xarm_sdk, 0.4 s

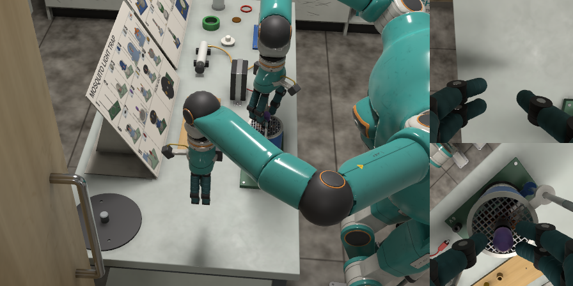R 401 23 181, 1 0 -100, 61 79 1, 27, tips 0 -22 146, 12 22 147, -12 21 147. L 535 260 154, 0 0 -100, -1 -100 0, 29, tips 0 24 146, 12 -22 147, -12 -22 146. Base. Camera 444 1130 1140, 5 -72 -69, -100 -8 1
right.set_servo_cartesian([400.7, 23.4, 180.9, 179.7, 0.2, 142.4])
right.set_gripper_position(183)
right.move_thumb(0.0, -22.5, 145.9)
right.move_index(11.5, 22.0, 146.9)
right.move_middle(-11.5, 21.4, 147.0)
left.set_servo_cartesian([534.6, 259.9, 153.5, 179.7, 0.0, -0.5])
left.set_gripper_position(197)
left.move_thumb(0.0, 24.0, 145.8)
left.move_index(11.5, -22.3, 146.7)
left.move_middle(-11.5, -22.3, 146.2)
base.move(0.0, 0.0, 0.0)

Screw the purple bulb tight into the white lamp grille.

right.set_servo_cartesian([403.2, 23.5, 180.9, 179.9, 0.1, 195.1])
right.set_gripper_position(178)
right.move_thumb(0.0, -22.4, 145.9)
right.move_index(11.5, 21.7, 147.0)
right.move_middle(-11.5, 21.2, 147.0)
left.set_servo_cartesian([534.8, 260.0, 153.2, 179.7, 0.0, -0.5])
left.set_gripper_position(193)
left.move_thumb(0.0, 24.0, 145.9)
left.move_index(11.5, -22.4, 146.8)
left.move_middle(-11.5, -22.9, 146.2)
